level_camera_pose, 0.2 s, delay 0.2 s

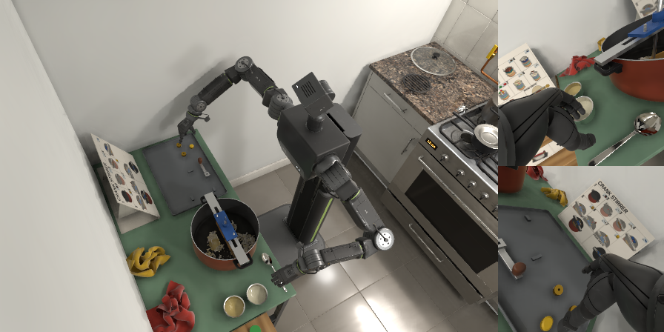R -233 1490 1252, 0 100 0, -73 0 -69, 59, tips 13 -10 103, 13 85 105, 5 37 62, -8 34 56, -18 33 50. L 220 1497 536, -11 97 21, 88 0 48, 35, tips 13 -15 105, 18 -63 105, 3 -63 105, -10 -64 102, -24 -66 92. Base. Camera 1620, 5 81 59, 100 -6 0
R442873563500600500427500431059t500500500i500500500m500500500r500500500l500500500 L555874384489597521588500548035t500500500i500500500m500500500r500500500l500500500 B500500500

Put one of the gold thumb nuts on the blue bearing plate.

R440879561500600500427500431043t500515501i499490500r500500499 L555874384489597521588500548036t500500499
